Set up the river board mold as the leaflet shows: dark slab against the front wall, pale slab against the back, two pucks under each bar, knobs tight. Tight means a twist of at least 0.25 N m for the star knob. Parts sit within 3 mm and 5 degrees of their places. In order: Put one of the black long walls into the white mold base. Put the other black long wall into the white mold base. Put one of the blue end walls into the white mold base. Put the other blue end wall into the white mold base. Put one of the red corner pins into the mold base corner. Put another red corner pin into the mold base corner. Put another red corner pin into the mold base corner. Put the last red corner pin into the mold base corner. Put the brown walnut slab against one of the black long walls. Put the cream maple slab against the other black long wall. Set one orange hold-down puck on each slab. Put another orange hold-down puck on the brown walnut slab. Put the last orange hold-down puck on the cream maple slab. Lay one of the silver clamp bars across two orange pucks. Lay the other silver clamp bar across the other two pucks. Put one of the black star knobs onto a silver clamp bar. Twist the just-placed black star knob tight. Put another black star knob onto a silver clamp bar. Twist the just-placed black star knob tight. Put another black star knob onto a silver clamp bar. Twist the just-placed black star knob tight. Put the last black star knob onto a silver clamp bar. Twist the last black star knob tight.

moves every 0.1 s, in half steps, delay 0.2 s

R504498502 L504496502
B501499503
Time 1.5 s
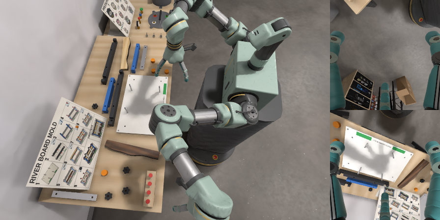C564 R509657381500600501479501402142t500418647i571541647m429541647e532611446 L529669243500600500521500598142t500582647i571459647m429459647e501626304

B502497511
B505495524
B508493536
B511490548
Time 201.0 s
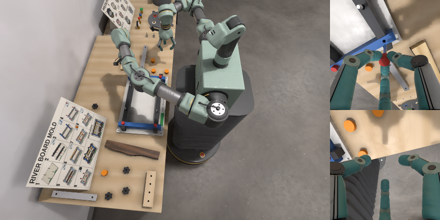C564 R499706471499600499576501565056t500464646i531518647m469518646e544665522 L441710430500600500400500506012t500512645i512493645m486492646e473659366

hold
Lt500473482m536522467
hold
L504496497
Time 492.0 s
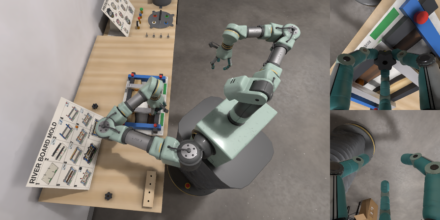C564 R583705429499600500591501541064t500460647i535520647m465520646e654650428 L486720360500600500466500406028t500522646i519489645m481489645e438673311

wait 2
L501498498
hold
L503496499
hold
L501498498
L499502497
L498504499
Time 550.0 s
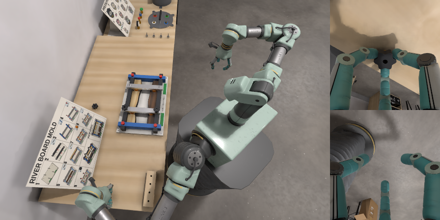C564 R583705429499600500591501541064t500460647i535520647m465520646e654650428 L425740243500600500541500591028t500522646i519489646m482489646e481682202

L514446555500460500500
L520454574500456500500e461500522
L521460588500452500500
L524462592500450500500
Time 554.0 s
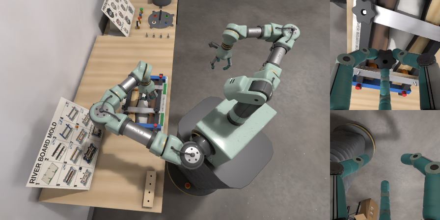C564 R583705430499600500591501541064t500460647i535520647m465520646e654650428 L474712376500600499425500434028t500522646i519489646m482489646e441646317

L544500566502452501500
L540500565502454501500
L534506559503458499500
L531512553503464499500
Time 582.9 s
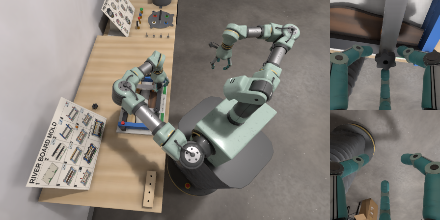C564 R583705429499600500591501541064t500460647i535520647m465520646e654650428 L489722403500600500435501576050t500533646i529483646m471484646e457646342

L499496497500362500500
L499496497500362500500
L500498496500362500500
L499498497500362500500
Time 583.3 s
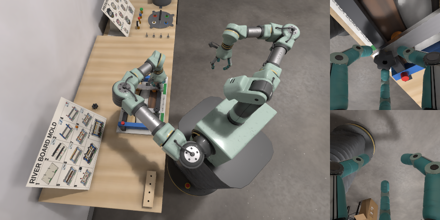C564 R583705430499600500591501541064t500460647i535520647m465520646e654650428 L489722403500600500400500506050t500533646i529483646m471484646e456649341

L501498498500362500500
L501498498500368500500
L501498498500404500500
hold
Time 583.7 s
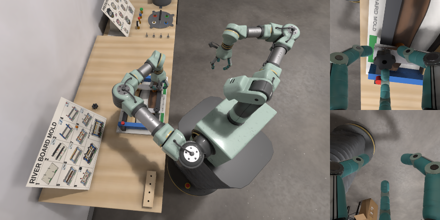C564 R583705429499600500591501541064t500460647i535520647m465520646e654650428 L489722402501600500425500434050t500533646i529483646m471484646e456652341

hold
hold
hold
Lt500497500i498502500m503501500
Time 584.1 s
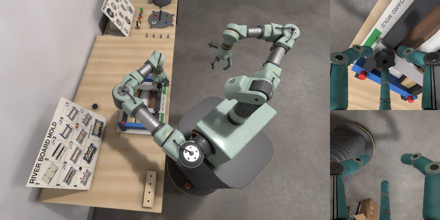C564 R583705430499600500591501541064t500460647i535520647m465520646e654650428 L489722403501600500459500409050t500533646i529483646m471484646e455654341

Lt500496500i497502500m504502500
hold
Lt500496500i497502500m504502500
Lt500496501i497502501m504502501
Lt500496501i497502501
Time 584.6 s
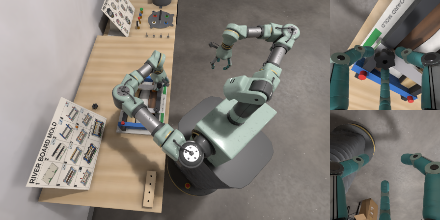C564 R583705430499600500591501541064t500460647i535520647m465520646e654650428 L489722403501600500459500409043t500529646i526485646m475486646e455654341

Lt500496500i496502500m504502500
Lt500500499i495503500m505503500
Lt500498499i499500499m502501499
Lt500492497i492505496m509505496
L500498496t500487495i486508493m515509492
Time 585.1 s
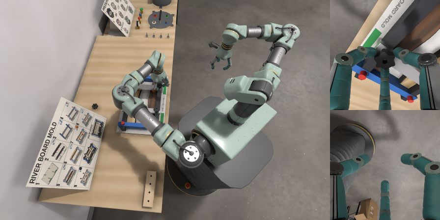C564 R583705429499600500591501541064t500460647i535520647m465520646e654650428 L489722403501600500459500409035t500526647i522487647m478487648e455654341

Lt500487495i485508493
Li486508494m514509493
hold
hold
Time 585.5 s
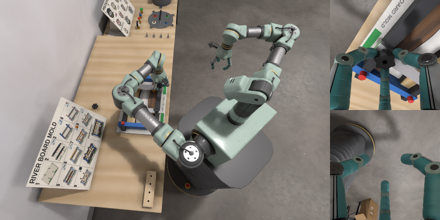C564 R583705430499600500591501541064t500460647i535520647m465520646e654650428 L489723403501600500459500409032t500524646i521488646m480488646e455654341

L499496497500518500500
L499496497500554500500
L499496497500588500500
L500498496502608501500
L500498496502614501500t500490496i488510494m516506493
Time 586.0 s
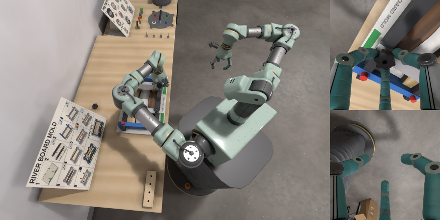C564 R583705430499600500591501541064t500460647i535520647m465520646e654650428 L489723403501600500450500413031t500523646i520487646m479489646e455654341

L500498496500614500500
L500498496500616500500
L499498497500616500500t500489496i488512494m518506493
L500498496500616500500t500490496i489511494m517505493
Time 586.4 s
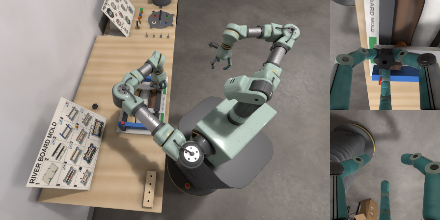C564 R583705430499600500591501541064t500460647i535520647m465520646e654650428 L489723403500600500413500452031t500523646i520487646m479490646e456651341

L500498496500616500500t500489496i488512493m518505492
L500498496500616500500t500488495i486512492m519507491
L500498496500616500500t500486494i484513491m521508490
L500498496500614500500t500485494i483513490m522509489
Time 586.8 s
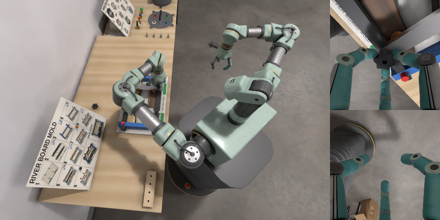C564 R583705430499600500591501541064t500460647i535520647m465520646e654650428 L489723403500600499403500523030t500523646i520488646m479489646e457648342

L500498496500614500500
L500500496500614500500m522508489
L500500496500616500500
L500500496500616500500
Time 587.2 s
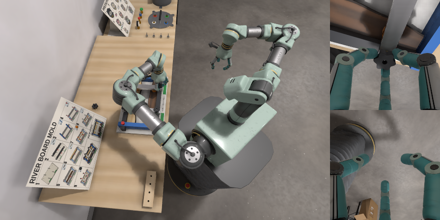C564 R583705430499600500591501541064t500460647i535520647m465520646e654650428 L489723403500600499437500578029t500522646i520488646m480489646e457646342

L497498496500616500500
L497498496500616500500
L497498496500616500500
L497498496500616500500
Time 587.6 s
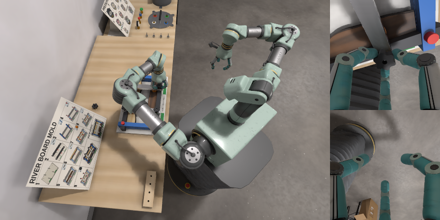C564 R583705429499600500591501541064t500460647i535520647m465520646e654650428 L489723403499600500498500600029t500522646i520488646m480489646e458644342

L499498497500616500500
L499498497500616500500
L499498497500616500500
L499498497500616500500
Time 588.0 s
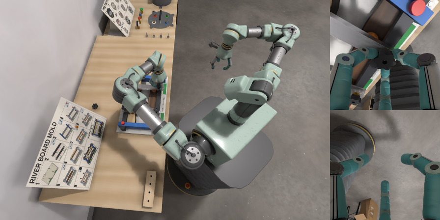C564 R583705429499600500591501541064t500460647i535520647m465520646e654650428 L489723403499600500560500580029t500522646i520488646m480489646e459643342

L499498497500614500500
L499498497500614500500
L499498497500616500500t500491496i489510494m516505493
L499498497500616500500t500488495i486511493m518506492
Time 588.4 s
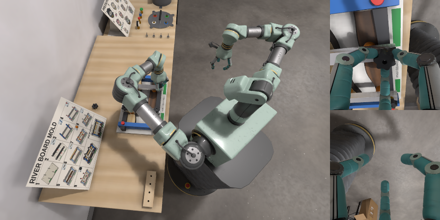C564 R583705429499600500591501541064t500460647i535520647m465520646e654650428 L490723403500600500597500526029t500522646i520488646m481489646e459641342

L499498497500616500500t500486494i484512491m520508490
L499498497500616500500t500489496i487510494m516506493
L501498498500616500500t500490496i488509494m514505493
L501498498500616500500
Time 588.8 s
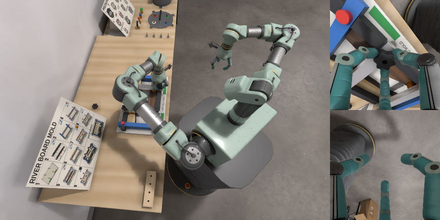C564 R583705429499600500591501541064t500460647i535520647m465520646e654650428 L489723403500600500592500461029t500522646i521489646m481488646e460640343

L501498498500612500500
L501498498500582500500t500488495i486510493m517507492
L501498498500546500500t500487494i484511491m518508491
Lt500485494i482512491m520510490
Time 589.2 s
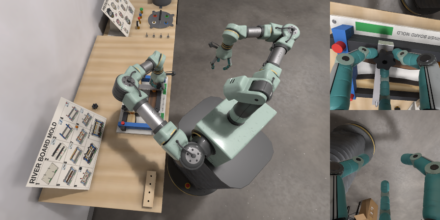C564 R583705429499600500591501541064t500460647i535520647m465520646e654650428 L489723402500600500556500417030t500523646i521489646m481488646e460640343

hold
hold
Lt500488495i486510493m516508492
L500498496t500495499i495504498m506503498
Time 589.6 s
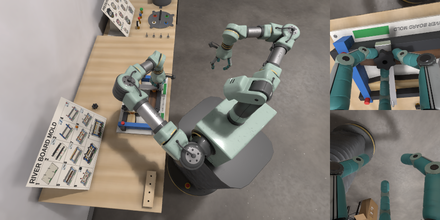C564 R583705429499600500591501541064t500460647i535520647m465520646e654650428 L489723403500600500531500405029t500523646i520489645m481488646e461639343

Lt500501500i501500500m500499500
Lt500502500i502499500m499499500
Lt500503500i502499500m498499500
Lt500504500i503498500m497498500
Lt500507500i506496500m493496500
hold
Lt500504500
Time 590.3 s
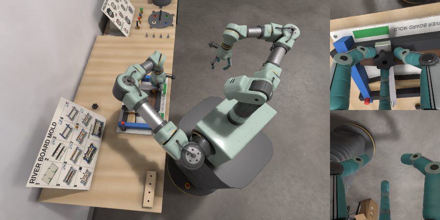C564 R583705430499600500591501541064t500460647i535520647m465520646e654650428 L489723402500600500531500405038t500528647i524487646m477486646e460639343

hold
L499496497500496500500
L499496497500460500500
L499496497500416500500
L499496497502380501500
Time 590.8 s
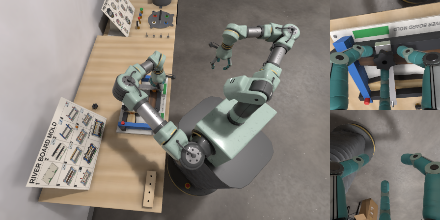C564 R583705430499600500591501541064t500460647i535520647m465520646e654650428 L489723402500600500531500405049t500533647i528484646m472483646e460639343

L499498497502364501500
L499496497502360501500
L499496497500358500500
L500496496501358498500
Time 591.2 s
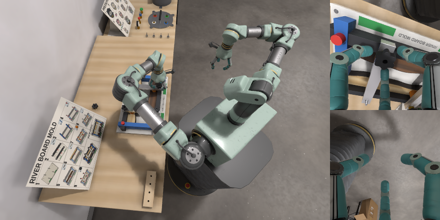C564 R583705430499600500591501541064t500460647i535520647m465520646e654650428 L489723403500600500577500436049t500533647i528484646m472483646e460640343

L502498496501358498500
L503498495500360500500
L502498496500360500500
L502498496500360500500
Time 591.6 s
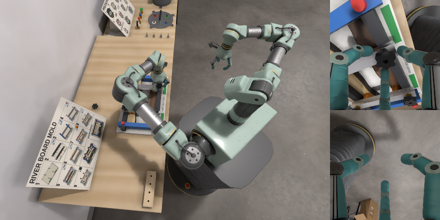C564 R583705430499600500591501541064t500460647i535520647m465520646e654650428 L489723403500600500599500511049t500533647i528484646m472483646e459641342

L501498498500358500500
L500498496500358500500
L497498496499358502500
L500498496499358502500
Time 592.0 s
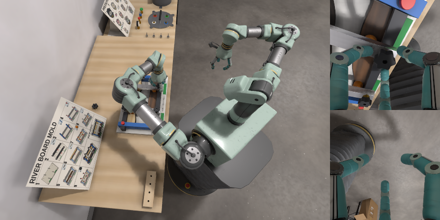C564 R583705430499600500591501541064t500460647i535520647m465520646e654650428 L489723403500600500561500579049t500533647i528484646m472483646e459643342

L500496496500360500500
L500496496500360500500
L499498497502360501500
L499498497500358500500
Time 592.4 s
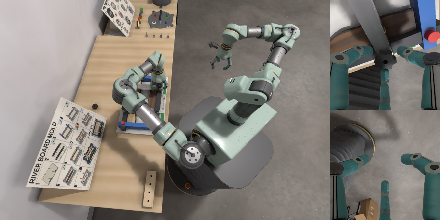C564 R583705429499600500591501541064t500460647i535520647m465520646e654650428 L489723403500600499494501600049t500533647i528484646m472483646e458645342

L499498497500358500500
L499498497500358500500
L501498498500358500500
L502498496500358500500
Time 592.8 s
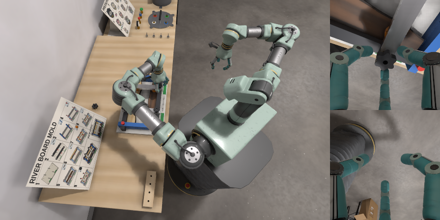C564 R583705430499600500591501541064t500460647i535520647m465520646e654650428 L489723403500600499418501557049t500533647i528484646m472483646e457647342

L501498498500360500500
L500498496500360500500
L499498497500360500500
L499496497500358500500
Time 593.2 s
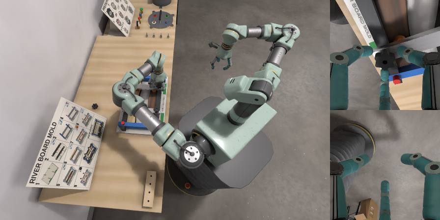C564 R583705430499600500591501541064t500460647i535520647m465520646e654650428 L489723402501600500402501480049t500533647i528484646m472483646e456650341

L499498497500362500500
L499496497500382500500
L502498496500408500500e496566503
L502498496500428500500e501610503
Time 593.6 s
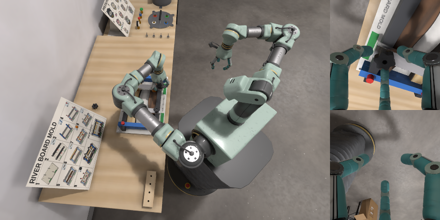C564 R583705430499600500591501541064t500460647i535520647m465520646e654650428 L489723403501600500446500416049t500533647i528484646m472483646e455654341

L499500497500436500500e510642503
L497500496500444500500e518624505
L499498497500462500500
hold
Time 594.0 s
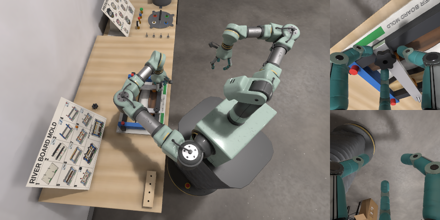C564 R583705429499600500591501541064t500460647i535520647m465520646e654651428 L489723403501600500492500400049t500533647i528484646m472483646e455668341

L502498496
hold
hold
Lt500498500i499501500m502501500
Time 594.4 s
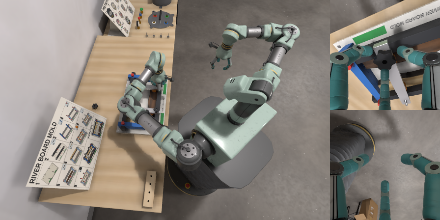C564 R583705429499600500591501541064t500460647i535520647m465520646e654650428 L489723402501600500509500400049t500533647i528484646m472483646e457677341

Lt500495500i497502500m504503500
hold
Lt500495500i497502500m504503500
Lt500495500i497502500m504502500
